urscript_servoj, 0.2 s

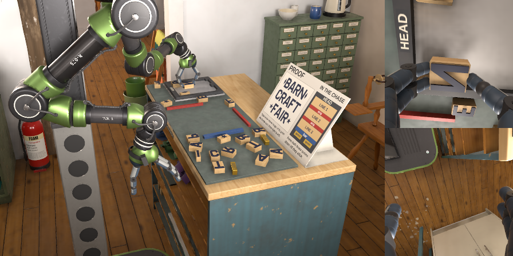R joints 10 -58 142 -1 -107 -3, 108 -225 96, 27 -3 -96, 96 -11 27, 126, tips 0 -75 146, 12 74 147, -12 74 147. L joints 50 20 76 31 -71 127, 475 616 76, 0 0 -100, 100 2 0, 45, tips 0 31 145, 12 -31 147, -12 -31 146. Torso joints 755. Base. Camera -111 -1318 876, 27 84 -47, 95 -30 -1
servoj([0.1710, -1.0197, 2.4702, -0.0231, -1.8740, -0.0560]) # right
rq_move(0) # right
set_thumb([0.000, -0.075, 0.146]) # right
set_index([0.012, 0.074, 0.147]) # right
set_middle([-0.012, 0.074, 0.147]) # right
servoj([0.8802, 0.3526, 1.3340, 0.5396, -1.2386, 2.2212]) # left
rq_move(164) # left
set_thumb([0.000, 0.031, 0.145]) # left
set_index([0.012, -0.031, 0.147]) # left
set_middle([-0.012, -0.031, 0.146]) # left
set_torso([0.755])
set_base([0.000, 0.000, 0.0000])

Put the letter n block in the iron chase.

servoj([0.1734, -1.0200, 2.4703, -0.0239, -1.8736, -0.0585]) # right
servoj([0.9090, 0.2985, 1.4128, 0.5505, -1.2799, 2.2019]) # left
rq_move(193) # left
set_thumb([0.000, 0.020, 0.143]) # left
set_index([0.012, -0.023, 0.145]) # left
set_middle([-0.012, -0.023, 0.145]) # left
set_base([0.000, 0.000, -0.0002])
